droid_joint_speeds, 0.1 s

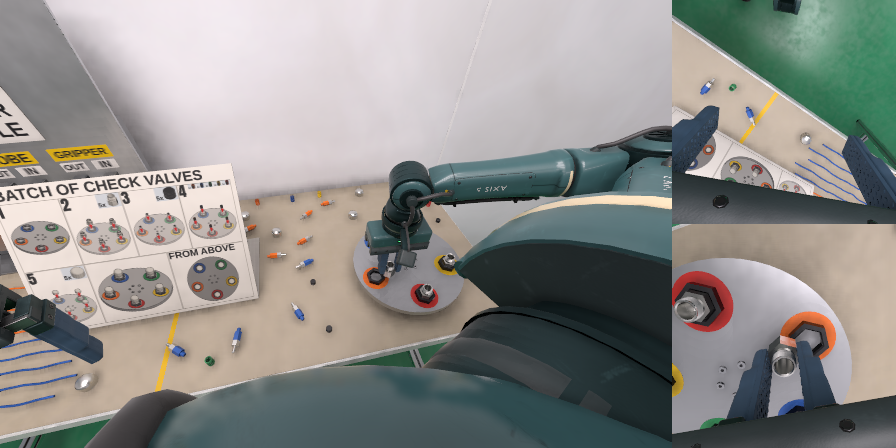R joints 59 84 -77 133 -104 79 -105, 300 -323 87, -1 0 -100, 43 90 0, 24. L joints 104 51 -83 132 -72 97 -97, 312 164 266, 0 0 -100, 0 100 0, 110. Torso joints 452. Base. Head -34 45. Camera 97 -46 533, 59 -40 -70, -56 -83 0

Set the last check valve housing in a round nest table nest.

[0.03, -0.24, 0.03, -0.05, -0.02, 0.13, 0.04, 0.84, 0.00, 0.00, 0.00, 0.00, 0.00, 0.00, 0.00, 0.00, 0.000, 0.000, 0.000, 0.00, 0.00, 0.00]
